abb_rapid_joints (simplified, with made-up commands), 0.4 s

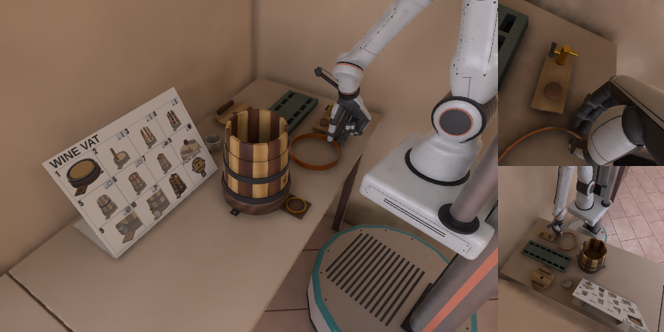R joints -2 8 142 -37 41 112, 401 -16 787, 5 37 -93, -13 -92 -37, 17, tips 21 47 176, 34 85 178, 9 86 178, -14 57 93, -30 55 84. Torso joints 483. Camera -69 865 1533, 53 -51 -68, -69 -72 0
MoveAbsJ [-2.5,8.3,142.5,-37.0,40.9,112.3], v10, fine, tool0;
g_MoveTo 16.9;
Set_thumb [21.3,47.3,176.5];
Set_index [33.7,85.0,177.7];
Set_middle [9.3,85.9,177.8];
Set_ring [-14.1,57.1,93.5];
Set_little [-29.8,55.0,84.5];
Set_torso [483.1];

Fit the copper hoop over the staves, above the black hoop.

MoveAbsJ [-4.1,8.9,142.1,-39.9,41.9,116.2], v30, fine, tool0;
g_MoveTo 5.6;
Set_thumb [21.9,58.6,173.5];
Set_index [33.2,80.4,176.7];
Set_middle [8.4,80.1,175.8];
Set_ring [-14.1,57.6,91.0];
Set_little [-29.8,56.0,82.5];
